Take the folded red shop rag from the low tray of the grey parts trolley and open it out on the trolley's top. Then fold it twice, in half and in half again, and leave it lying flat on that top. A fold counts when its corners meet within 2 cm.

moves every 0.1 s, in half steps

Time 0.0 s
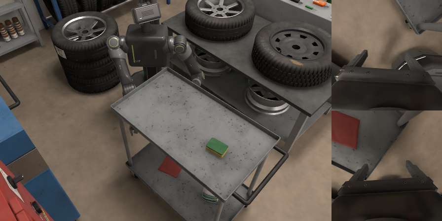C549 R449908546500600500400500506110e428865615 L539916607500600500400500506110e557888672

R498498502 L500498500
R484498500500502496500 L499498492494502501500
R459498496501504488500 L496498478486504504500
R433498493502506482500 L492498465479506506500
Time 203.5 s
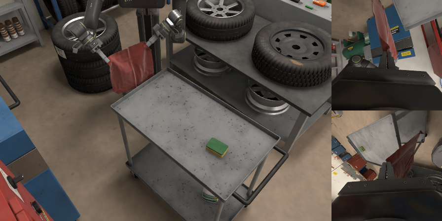C549 R420747550562571468466562571002e377754623 L470746585426557466523475406002e517774647

hold
hold
hold
hold
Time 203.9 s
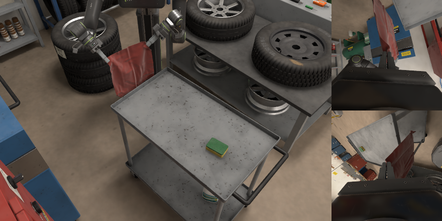C549 R420747550562571468466562571002e377754623 L470746585426557466523475406002e517774647

hold
hold
hold
hold
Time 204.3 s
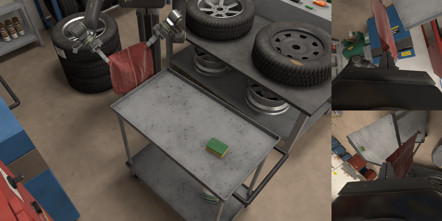C549 R420747550562571468466562571002e377754623 L470746585426557466523475406002e517774647

hold
hold
hold
hold
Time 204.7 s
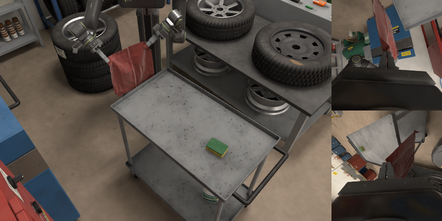C549 R420747550562571468466562571002e377754623 L470746585426557466523475406002e517774647

hold
hold
hold
hold
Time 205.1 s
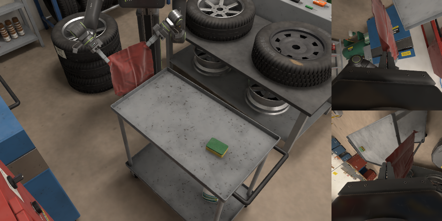C549 R420747550562571468466562571002e377754623 L470746585426557466523475406002e517774647

hold
hold
hold
hold
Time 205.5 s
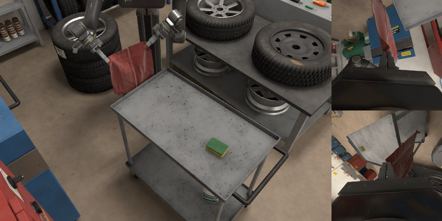C549 R420747550562571468466562571002e377754623 L470746585426557466523475406002e517774647

hold
hold
hold
hold
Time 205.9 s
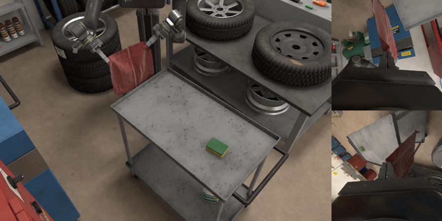C549 R420747550562571468466562571002e377754623 L470746585426557466523475406002e517774647

hold
hold
hold
hold
hold
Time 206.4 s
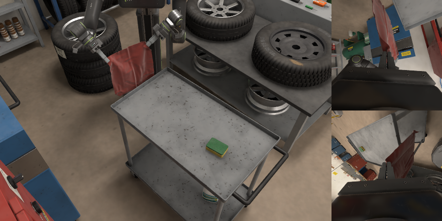C549 R420747550562571468466562571002e377754623 L470746585426557466523475406002e517774647

hold
hold
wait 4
R519498488498500500500 L513500492500498496500
R537500470494500501500 L526502481497496490500
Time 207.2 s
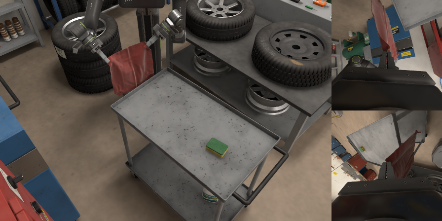C549 R421747549562571468466562571002e379754622 L471747584427558466524474406002e518773646

R551502454490500503500 L539502474496496486500
R561502447488502503500 L547502469498494484500
R566500444488502501500 L549502466498494482500
R564500445486500502500 L549502466496494480500
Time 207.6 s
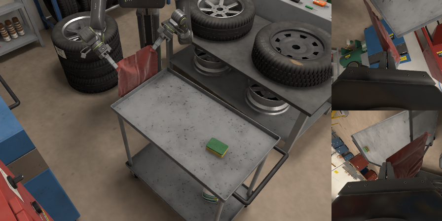C549 R434747537561569462465567566002e393752616 L481747577436566462524470408002e529770639

R559504447486500502500 L548504464496494480500
R557506451488502499500 L548506462496494480500
R555508454488502499500 L550508460496494478500
R553508456486502500500 L552508460497494476500
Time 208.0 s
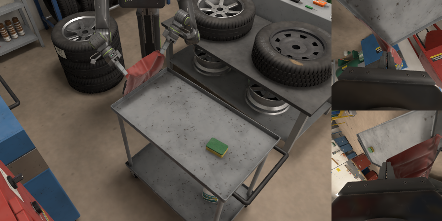C549 R446749526561566457465571560002e405749612 L490749569447573457523464410002e538766633

R553508456486502500500 L552508460496492478500
R553508454486500502500 L550508460496492478500
R550508458488500501500 L548510462496494480500
R544510461490502499500 L544510463496496482500
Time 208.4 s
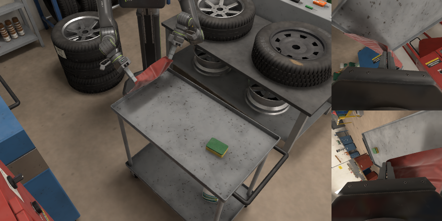C549 R460752514560562450464577553002e413744609 L503752559463580453520457412002e544762628

R540512463492502499500 L542512465498496484500
R538512466494500499500 L538512466498494486500
R536512466494500499500 L538512466497494488500
R535514468494502501500 L537514468497496488500
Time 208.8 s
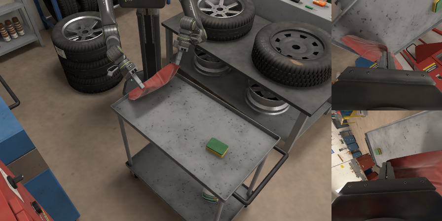C549 R469755506561559447465580549002e418737605 L513755550474583450519454413002e547760626

R533520472494502501500 L533522472499498488500
R526528477 L528528479499498490500
R511538489496500498500 L515538488
R500544500 L504544498498498498500
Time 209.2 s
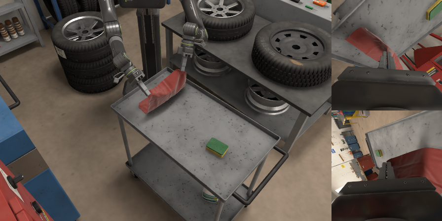C549 R476760500560558445464581547002e422731601 L519760545480584450517452414002e548760627

R494540505 L498540502
R496528504 L496530502
R496514504 L498516502
hold
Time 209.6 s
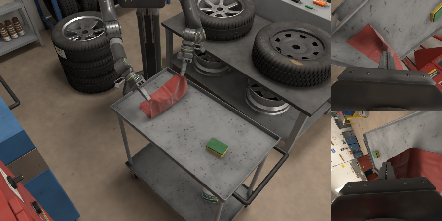C549 R476769500560557445465581546002e422730601 L519769544480584449517452414002e546763632

hold
hold
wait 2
R497496506 L496496500
R495494509
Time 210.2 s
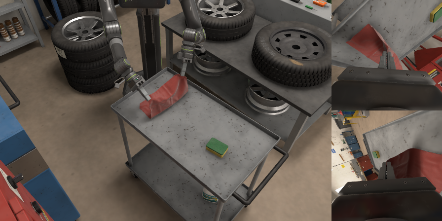C549 R475769500560558445465581546002e422730601 L519769544480584449517452414002e546763631

L496498502
hold
hold
hold
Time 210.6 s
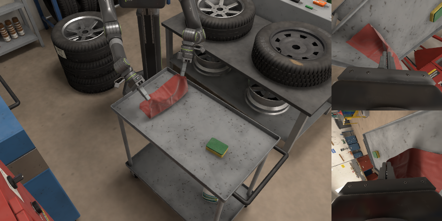C549 R475769500560558445465581546002e422731601 L519769544480584449517452414002e545763631

R501504506500500500500 L508506497500502500500
R501514508502500502500 L515518490
R498524514505500506500 L515528494502504496500
R492528523507500509500 L505534506501506494500
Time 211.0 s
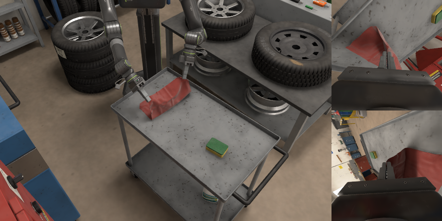C549 R475774501558561446462579549002e422730601 L522774543480585450514452413002e547763632

R480532540509498513500 L485536524499506492500
R468536552512496517500 L466536540499508488500
R466542552514496517500 L461540545499510488500
R471546547514498517500 L464548538501508490500
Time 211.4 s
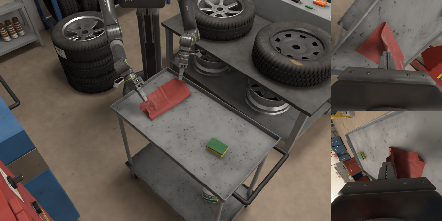C549 R469783511552572454452569555002e421739607 L515783551484586451505451413002e538769640

R478552539512498517500 L473554531501506492500
R483554530510498515500 L479554525501506492500
R488546521509498511500 L486546518499506492500
R492534515507498507500 L491532511500504496500
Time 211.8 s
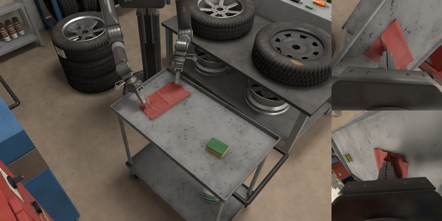C549 R466793516545580460446560559002e422742609 L511794555486586452498451413002e528774649

R495514509 L495516507500502498500
R496502504500500502500
hold
R498496504
hold
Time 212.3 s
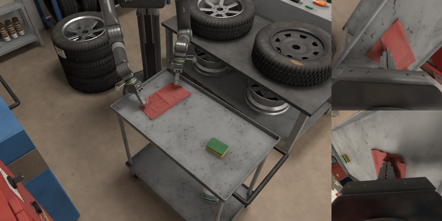C549 R466795517544581461444558559002e422742609 L511796556486587452497451413002e527774650

hold
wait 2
R498498502
R498500502
R498498502
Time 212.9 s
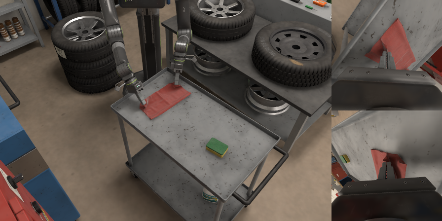C549 R466795517544581461444558559002e422741609 L511796556486587452497451413002e527774650

hold
hold
hold
R496504504 L496504504508500497500
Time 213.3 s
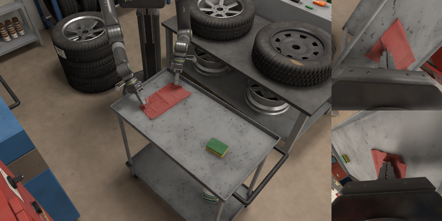C549 R466795517544581461444558559002e422741609 L511796556487587453497452412002e527774650

R492512505500500502500 L495510507516500496500
R490518503500502504500 L491512507519500494500
R488520503 L489514511523500491500
R485516508498502502500 L489512513525500493500
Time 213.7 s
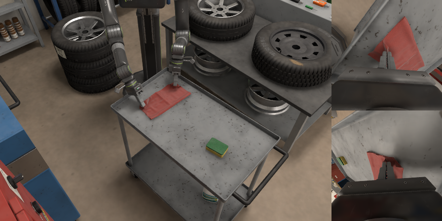C549 R464800517542582461444557560002e422741608 L509799557491594467495467406002e524773644

R481512510 L491510513523500493500
R481506510 L491510513519500494500
R481504510 L491508511517500494500
R483502510 L493504509512500497500
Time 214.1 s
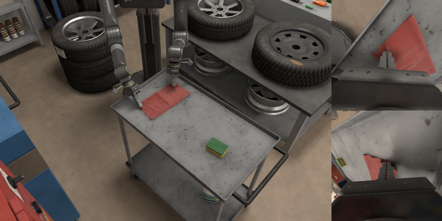C549 R460802518541582460444557560002e420744611 L508802559495598482494481402002e520771639

R487500508500500500510 L495500507506500497521
R492496505 L496500504
R498496502500500500522 L498498500500500500540
R502494500 L500496496500500500540
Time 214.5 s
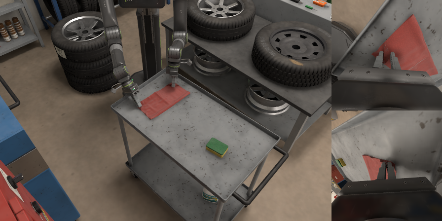C549 R459802518541582460444558560012e419745612 L507802560496599483494483402028e519771638

R506492497 L499494494
R506494499 L499494494
R504496500 L497496494
R502496500
